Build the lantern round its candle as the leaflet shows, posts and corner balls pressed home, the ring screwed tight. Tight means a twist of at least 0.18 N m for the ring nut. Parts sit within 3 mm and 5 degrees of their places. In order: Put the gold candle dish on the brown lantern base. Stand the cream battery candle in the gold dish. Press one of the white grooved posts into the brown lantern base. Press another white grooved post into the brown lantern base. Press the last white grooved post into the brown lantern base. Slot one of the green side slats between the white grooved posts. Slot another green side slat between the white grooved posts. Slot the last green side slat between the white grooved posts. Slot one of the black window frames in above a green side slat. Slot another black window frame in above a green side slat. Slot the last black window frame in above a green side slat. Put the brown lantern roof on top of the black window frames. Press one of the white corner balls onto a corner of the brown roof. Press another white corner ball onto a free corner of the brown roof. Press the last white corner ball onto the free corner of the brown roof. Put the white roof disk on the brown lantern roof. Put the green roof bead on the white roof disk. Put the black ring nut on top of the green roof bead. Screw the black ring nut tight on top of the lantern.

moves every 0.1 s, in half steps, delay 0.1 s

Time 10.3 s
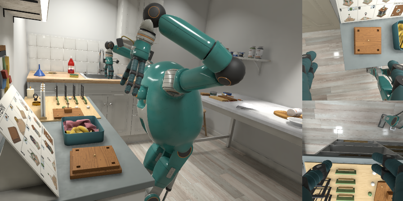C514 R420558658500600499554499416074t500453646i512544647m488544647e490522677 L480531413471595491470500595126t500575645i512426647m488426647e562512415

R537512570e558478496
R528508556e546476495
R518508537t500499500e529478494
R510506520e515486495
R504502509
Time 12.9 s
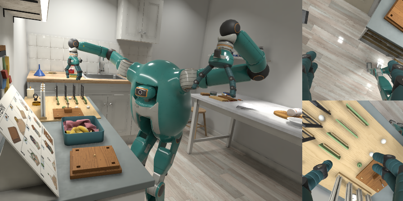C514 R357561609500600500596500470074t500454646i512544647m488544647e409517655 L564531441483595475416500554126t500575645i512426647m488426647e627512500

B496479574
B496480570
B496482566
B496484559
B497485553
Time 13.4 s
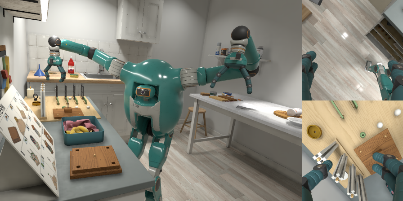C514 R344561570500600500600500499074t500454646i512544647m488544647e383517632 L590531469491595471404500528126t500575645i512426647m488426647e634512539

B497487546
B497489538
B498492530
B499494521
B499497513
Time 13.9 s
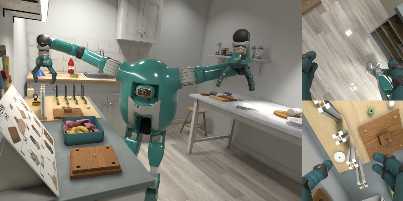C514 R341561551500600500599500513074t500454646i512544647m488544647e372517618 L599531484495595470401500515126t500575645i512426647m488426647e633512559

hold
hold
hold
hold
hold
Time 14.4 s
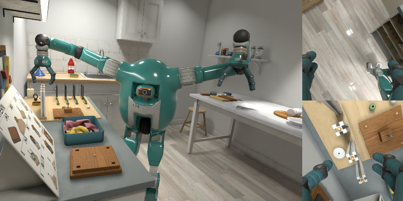C514 R342561550500600500599500513074t500454646i512544647m488544647e372517617 L600531485496595471401500514126t500575645i512426647m488426647e633512560

hold
hold
R490500502
R475500505
R452500514
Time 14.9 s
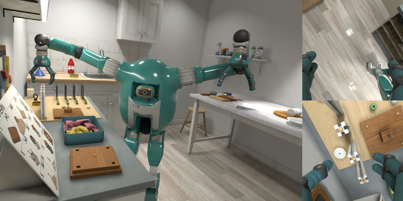C514 R339561550500600500599500513074t500454646i512544647m488544647e371516617 L600531485496595471401500514126t500575645i512426647m488426647e633512560

R431502524
R414502540e491504487
R407502554
R411500567
R422500579
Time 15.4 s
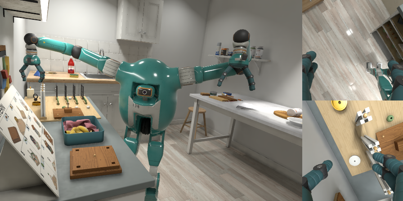C514 R317561562500600499599500513074t500454646i512544647m488544647e370516614 L600531485496595471401500514126t500575645i512426647m488426647e633512560

R437502594e504504511
R453506601e508510519
R468526596e514510528
R482550581e514516530
R493576556e512526530
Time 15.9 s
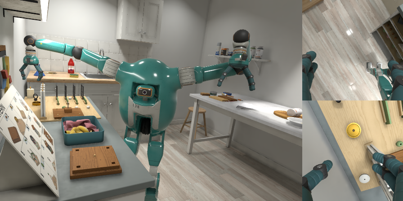C514 R305567587500600499599500513074t500454646i512544647m488544647e373518619 L600531485496595470401500514126t500575645i512426647m488426647e633512560

R498596533502500500500e508522521
R500592518e504504509
R498578513e502492500
R500564512e501492496
R502556510e499494494
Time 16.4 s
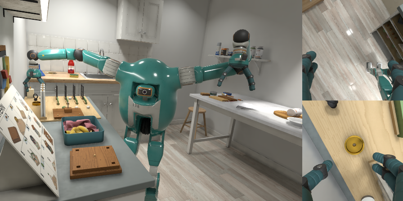C514 R305590593500600500599499513074t500454646i512545647m488545647e373520621 L600531485496595471401500514126t500575645i512426647m488426647e633512560

R502554508e496494493
R499550506e494496491
R499538504e494496491
R500524502e496496493
R500512502
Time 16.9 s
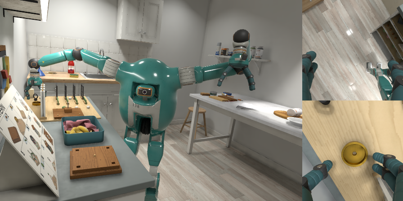C514 R305601595500600500599500513074t500454646i512545647m488545647e372519618 L600531485496595470401500514126t500575645i512426647m488426647e633512560

hold
hold
hold
R500504502
R503512505e500494498
R505522505e498490492
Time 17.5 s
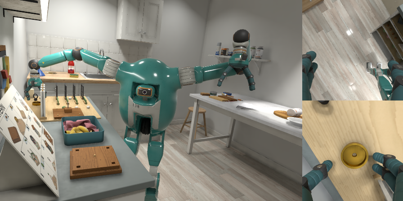C514 R305603595500600500599500513074t500454646i512545647m488545647e372519618 L600531485496595471401500514126t500575645i512426647m488426647e633512560

R505528505498500500500e496490489
R503524504e496494489
R500516502e496496491
Re497498495
hold
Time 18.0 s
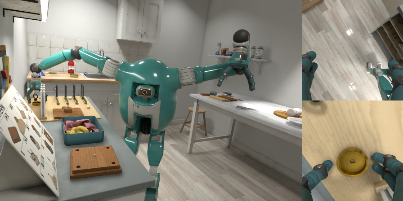C514 R306608596500600499599500513074t500454646i512545647m488545647e371517615 L600531485496595471401500514126t500575645i512426647m488426647e633512560

R500500500
hold
Rt500504500i500496500m500496500
Ri500495500m500495500
Rt500505500i500495500m500495500
Rt500505500i500495500m500495500
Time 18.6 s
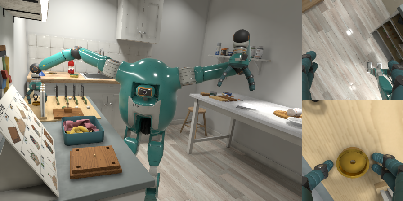C514 R306608596500600499599500513067t500457646i512541647m488541647e371517615 L600531485496595471401500514126t500575645i512426647m488426647e633512560

Ri500495500m500495500
Rt500505500i500495500m500495500
Rt500505500i500495500m500495500
Rt500505500i500495500m500495500
Rt500501500i500495500m500495500
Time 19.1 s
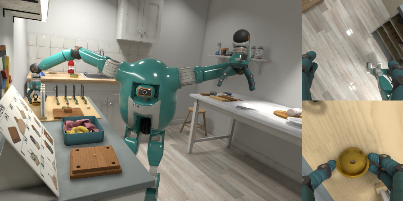C514 R306608596500600499599500513054t500463646i512535647m488535647e371517615 L600531485496595471401500514126t500575645i512426647m488426647e633512560

Rt500503500i500498500m500498500
Rt500508498i500495499m500495499
Rt500514497i500492498m500492498
Rt500515497i500491498m500491498
Rt500515497i500489498m500489498
R500498500
R500486500
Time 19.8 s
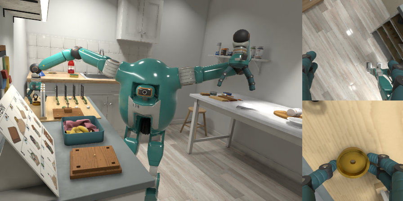C514 R306608596500600499599500513051t500465645i512533646m488533646e371517615 L600531485496595471401500514126t500575645i512426647m488426647e633512560

R500468500
R501436496
R502404489e519466513
R503382483e521464512
R506372478e519462504
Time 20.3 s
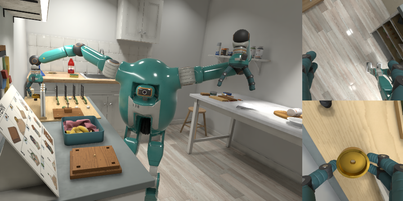C514 R306588594500600499599500513051t500465645i512533646m488533646e375510618 L600531485496595470401500514126t500575645i512426647m488426647e633512560

R508372470e516462497
R512380459e510466490
R521410431e503474483
R531446402e493482475
R541476381e488488470
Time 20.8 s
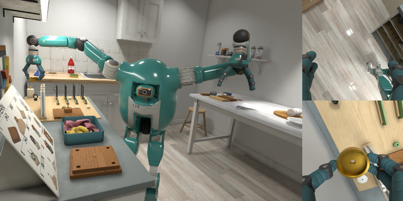C514 R311561578500600500599500513051t500465645i512533646m488533646e377501615 L600531485496595470401500514126t500575645i512426647m488426647e633512560

R546490372e482494463
R552496371e477500458
R554496375e475504456
R559496378e474508452
R563496377e470512445
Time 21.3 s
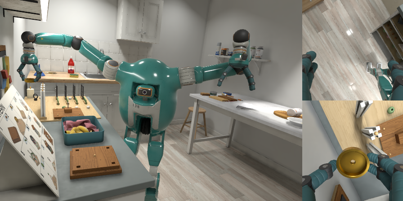C514 R327559541500600500599500513051t500465645i512533646m488533646e371501604 L600531485496595471401500514126t500575645i512426647m488426647e633512560

R567496378e469518439
R570494384500502500500e470522433
R573498387
R579496388
R582494392
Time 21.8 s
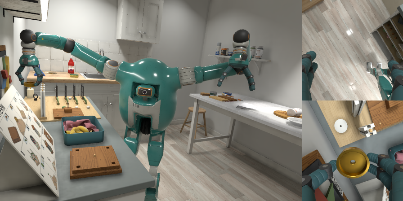C514 R345558512500600500599500512051t500465645i512533646m488533646e363508584 L600531485496595471401500514126t500575645i512426647m488426647e633512560

R583494394
R587494395
R592494398
R594494401e513526393
R597496405
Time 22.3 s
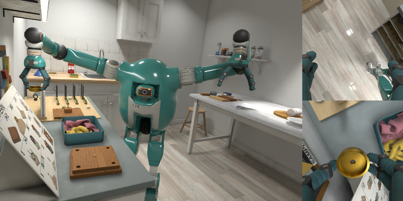C514 R369557484500600500599500512051t500465645i512533646m488533646e362518555 L600531485496595471401500514126t500575645i512426647m488426647e633512560

R600502410
R603512412
R600532419
R599550425
R598558431
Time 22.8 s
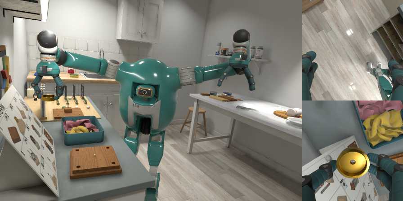C514 R397563460500600501599500512051t500465645i512533646m488533646e374524528 L600531485496595471401500514126t500575645i512426647m488426647e633512560

R601558435498500498500
R603560436
R605560436
R608560439
R609560445
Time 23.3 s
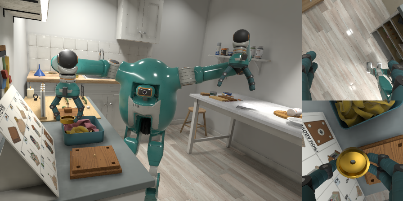C514 R425579443500600500599500512051t500465645i512533646m488533646e393533509 L600531485496595471401500514126t500575645i512426647m488426647e633512560

R608560450
R603558453
R586554462
R564550473
R534540487
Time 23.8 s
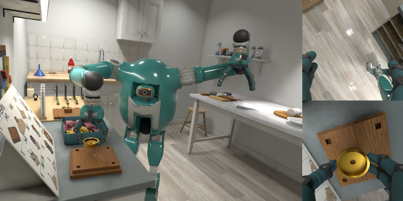C514 R450595431500600500599500512051t500465645i512533646m488533646e416540498 L600531485496595471401500514126t500575645i512426647m488426647e633512560

R511530496
R502516498
R500508500
hold
hold
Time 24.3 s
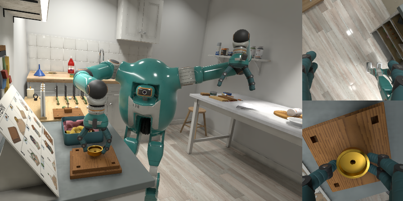C514 R452599431500600500599500512051t500465645i512533646m488533646e418542497 L600531485496595471401500514126t500575645i512426647m488426647e633512560

hold
R500500498
R500502498
R500506498502500500500
R500508498
R500508500
